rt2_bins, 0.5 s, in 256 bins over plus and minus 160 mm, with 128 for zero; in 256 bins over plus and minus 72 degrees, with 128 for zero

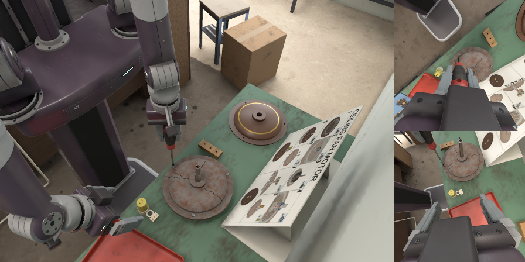R 369 -183 206, 4 58 -82, 100 -7 0, 94. L 316 41 206, 0 0 -100, 76 65 0, 33. Base. Camera 676 -288 865, -38 47 -80, 78 63 0

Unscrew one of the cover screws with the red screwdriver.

0 128 128 128 128 128 128 0 132 129 128 128 128 66 192 128 128 128
